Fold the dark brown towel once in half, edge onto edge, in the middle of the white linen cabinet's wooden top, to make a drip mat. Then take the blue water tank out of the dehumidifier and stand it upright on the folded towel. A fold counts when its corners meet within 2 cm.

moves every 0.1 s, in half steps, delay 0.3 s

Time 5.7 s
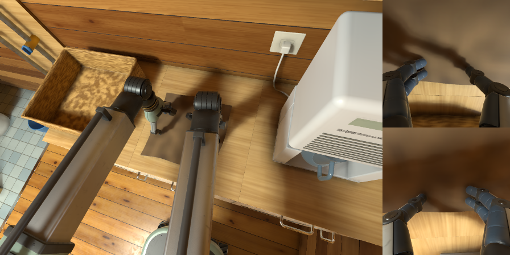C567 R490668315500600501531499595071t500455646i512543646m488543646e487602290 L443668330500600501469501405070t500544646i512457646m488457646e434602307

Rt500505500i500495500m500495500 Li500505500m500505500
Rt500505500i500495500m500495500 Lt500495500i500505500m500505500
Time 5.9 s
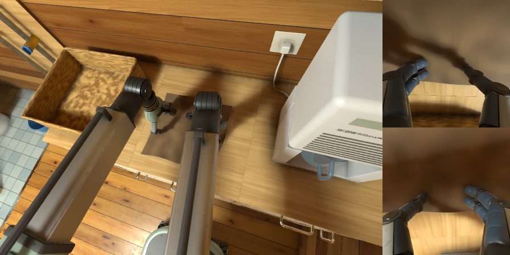C567 R490668315500600501531499595066t500458645i512540646m488541646e487602290 L443668331501600501469501405064t500541645i512459646m488460646e435602307

Rt500505500i500495500m500495500 Lt500495500i500505500m500505500
Rt500505500i500495500m500495500 Lt500495500m500505500
Rt500501500i500499500m500499500 Lt500495500i500500501m500500501
Rt500511498i500493499m500493499 Lt500495500m500499500
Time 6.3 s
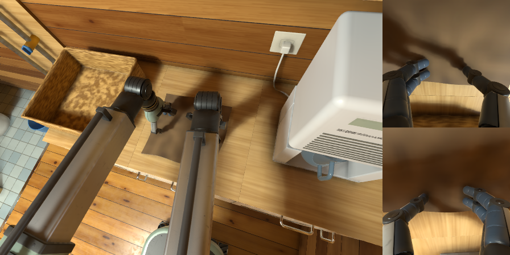C567 R490668315500600501532499595061t500460645i512538646m488538646e487602290 L443668331501600501469501405059t500538645i512462646m488462646e435602307

Rt500520496i500486498m500486498 Lt500495500
Rt500525494i500481497m500482497 L500506500t500495500i500499500
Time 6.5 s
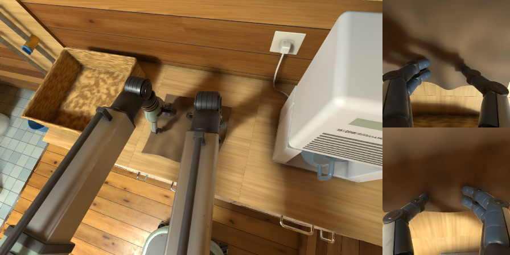C567 R490668315500600501532499595058t500461645i512536646m488536646e487602290 L443668331501600501469501405055t500536645i512463646m488464646e435602307

Rt500521494i500482496m500482496 L500506500498500501500t500495500
Rt500516496i500484497m500484497 Lt500495500
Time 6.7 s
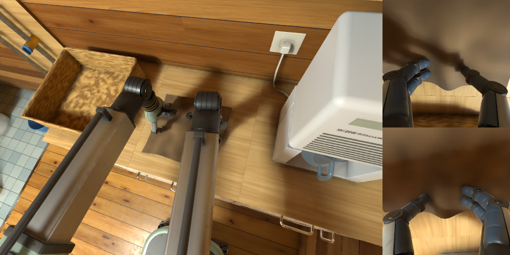C567 R490668315500600501532499595057t500462645i512536646m488536646e487602290 L443668330501600501469501405054t500534645i512463646m488464647e435602307

Rt500511497i500486497m500487498 Lt500495500
Rt500509498i500489498m500490498 Lt500495500
